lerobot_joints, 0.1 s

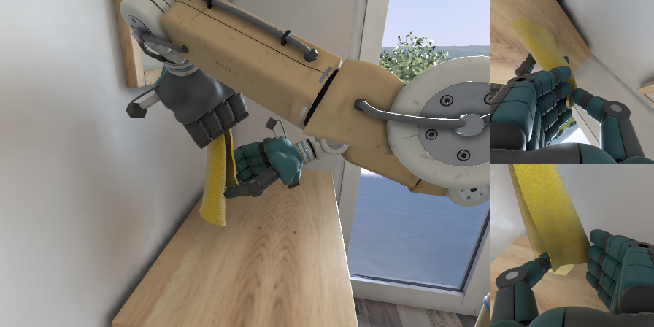R joints 10 1 102 19 -46 72, 669 -158 1106, 88 27 -40, 29 -96 -1, 55, tips 0 -41 180, 43 40 183, 14 40 183, -14 40 183, -43 40 183. L joints 68 5 49 58 -91 163, 695 -84 1286, 5 -74 -67, 70 -45 56, 0, tips 0 11 177, 43 -12 183, 14 -12 183, -14 -12 183, -43 -12 183. Torso joints 726. Camera 506 472 1423, 19 -91 -38, -98 -20 0
{"right_j1.pos": 9.9, "right_j2.pos": 1.1, "right_j3.pos": 101.9, "right_j4.pos": 19.2, "right_j5.pos": -46.4, "right_j6.pos": 72.1, "right_grip.pos": 35, "right_thumb_x.pos": 0.0, "right_thumb_y.pos": -40.7, "right_thumb_z.pos": 179.8, "right_index_x.pos": 42.7, "right_index_y.pos": 39.8, "right_index_z.pos": 183.1, "right_middle_x.pos": 14.2, "right_middle_y.pos": 39.8, "right_middle_z.pos": 183.1, "right_ring_x.pos": -14.2, "right_ring_y.pos": 39.8, "right_ring_z.pos": 183.1, "right_little_x.pos": -42.7, "right_little_y.pos": 39.8, "right_little_z.pos": 183.1, "left_j1.pos": 68.1, "left_j2.pos": 5.2, "left_j3.pos": 49.3, "left_j4.pos": 57.7, "left_j5.pos": -91.5, "left_j6.pos": 162.6, "left_grip.pos": 0, "left_thumb_x.pos": 0.0, "left_thumb_y.pos": 10.8, "left_thumb_z.pos": 177.3, "left_index_x.pos": 42.7, "left_index_y.pos": -12.1, "left_index_z.pos": 182.7, "left_middle_x.pos": 14.2, "left_middle_y.pos": -12.1, "left_middle_z.pos": 182.7, "left_ring_x.pos": -14.2, "left_ring_y.pos": -12.1, "left_ring_z.pos": 182.8, "left_little_x.pos": -42.7, "left_little_y.pos": -12.1, "left_little_z.pos": 182.7, "t1.pos": 726.1}

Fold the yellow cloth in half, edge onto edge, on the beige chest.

{"right_j1.pos": 9.3, "right_j2.pos": 2.0, "right_j3.pos": 103.1, "right_j4.pos": 19.8, "right_j5.pos": -47.0, "right_j6.pos": 72.5, "right_grip.pos": 28, "right_thumb_x.pos": 0.0, "right_thumb_y.pos": -32.7, "right_thumb_z.pos": 178.8, "right_index_x.pos": 42.7, "right_index_y.pos": 36.1, "right_index_z.pos": 182.5, "right_middle_x.pos": 14.2, "right_middle_y.pos": 36.1, "right_middle_z.pos": 182.5, "right_ring_x.pos": -14.2, "right_ring_y.pos": 36.1, "right_ring_z.pos": 182.5, "right_little_x.pos": -42.7, "right_little_y.pos": 36.1, "right_little_z.pos": 182.5, "left_j1.pos": 68.0, "left_j2.pos": 5.2, "left_j3.pos": 49.4, "left_j4.pos": 57.7, "left_j5.pos": -91.5, "left_j6.pos": 162.6, "left_grip.pos": 0, "left_thumb_x.pos": 0.0, "left_thumb_y.pos": 9.5, "left_thumb_z.pos": 176.7, "left_index_x.pos": 42.7, "left_index_y.pos": -10.6, "left_index_z.pos": 182.2, "left_middle_x.pos": 14.2, "left_middle_y.pos": -10.6, "left_middle_z.pos": 182.2, "left_ring_x.pos": -14.2, "left_ring_y.pos": -10.6, "left_ring_z.pos": 182.2, "left_little_x.pos": -42.7, "left_little_y.pos": -10.6, "left_little_z.pos": 182.2, "t1.pos": 726.1}
